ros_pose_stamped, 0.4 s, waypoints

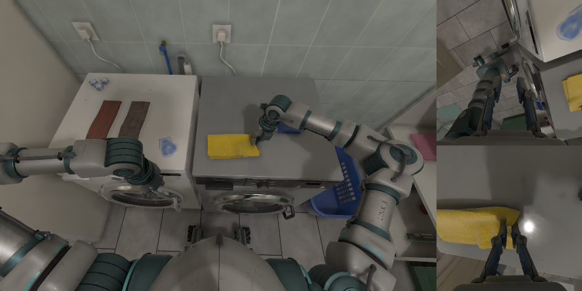R 523 -140 873, 0 18 -98, 5 -98 -18, 8. L 282 199 991, 0 0 -100, 90 -43 0, 30. Base. Head 2 61. Camera 119 2 1558, 49 1 -87, 3 -100 0
right_pose: {position: {x: 0.5234, y: -0.1403, z: 0.8732}, orientation: {x: -0.996, y: -0.026, z: -0.002, w: 0.089}}
right_gripper: {position: 0.0084}
left_pose: {position: {x: 0.2820, y: 0.1989, z: 0.9908}, orientation: {x: 0.845, y: 0.535, z: 0.000, w: 0.000}}
left_gripper: {position: 0.0302}
base: {forward: 0.0000, left: 0.0000, turn_left: 0.000}
head: {pan: 0.030, tilt: 1.058}

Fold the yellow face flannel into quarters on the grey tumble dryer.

right_pose: {position: {x: 0.5233, y: -0.1351, z: 0.8727}, orientation: {x: -0.996, y: -0.026, z: -0.001, w: 0.089}}
right_gripper: {position: 0.0067}
left_pose: {position: {x: 0.2819, y: 0.1989, z: 0.9908}, orientation: {x: 0.845, y: 0.535, z: 0.000, w: 0.000}}
